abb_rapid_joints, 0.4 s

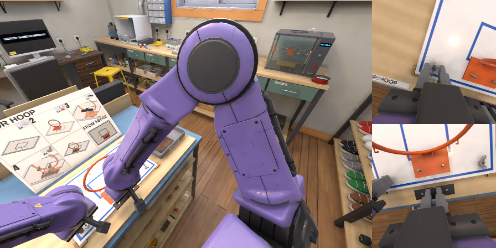R joints 152 0 29 124 -44 -25 65, 438 -78 77, 29 6 -96, 21 -98 0, 13. L joints 138 2 37 114 -57 -47 117, 458 65 49, 28 10 -96, 34 -94 0, 24. Torso joints 680. Base. Camera 110 -60 606, 55 -53 -64, -70 -72 0
T_ROB_R: MoveAbsJ [152.3,0.0,28.9,124.1,-44.1,-25.1,64.6], vmax, fine, tool0;
T_ROB_R: g_MoveTo 13.0;
T_ROB_L: MoveAbsJ [137.7,2.1,37.0,114.2,-57.4,-47.0,117.1], vmax, fine, tool0;
T_ROB_L: g_MoveTo 23.6;
Set_torso [680.0];
Set_base [0.0,0.0,0.0];

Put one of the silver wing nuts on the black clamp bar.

T_ROB_R: MoveAbsJ [144.3,2.0,29.7,112.2,-41.6,-32.3,60.7], vmax, fine, tool0;
T_ROB_R: g_MoveTo 0.0;
T_ROB_L: MoveAbsJ [136.9,2.0,37.1,114.1,-58.7,-47.1,118.7], vmax, fine, tool0;
T_ROB_L: g_MoveTo 0.0;
